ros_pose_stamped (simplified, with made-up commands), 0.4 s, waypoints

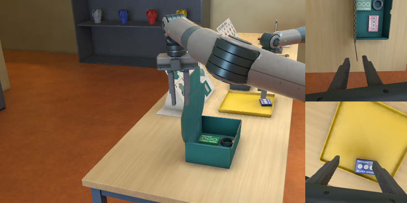R 387 -430 862, 8 3 -100, 23 -97 -1, 90. L 611 201 1046, -5 0 -100, -99 -13 5, 35. Base. Camera 282 1271 1511, 35 -86 -38, -93 -35 -5
right_pose: {position: {x: 0.3867, y: -0.4296, z: 0.8624}, orientation: {x: -0.992, y: -0.116, z: -0.041, w: 0.009}}
right_gripper: {position: 0.0902}
left_pose: {position: {x: 0.6111, y: 0.2013, z: 1.0464}, orientation: {x: 0.753, y: -0.657, z: -0.021, w: 0.016}}
left_gripper: {position: 0.0345}
base: {forward: 0.0000, left: 0.0000, turn_left: 0.000}

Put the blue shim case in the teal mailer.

right_pose: {position: {x: 0.3686, y: -0.4743, z: 0.8102}, orientation: {x: -0.992, y: -0.121, z: -0.042, w: 0.006}}
left_pose: {position: {x: 0.6110, y: 0.2019, z: 1.0466}, orientation: {x: 0.755, y: -0.655, z: -0.022, w: 0.016}}
base: {forward: 0.0001, left: 0.0001, turn_left: 0.000}
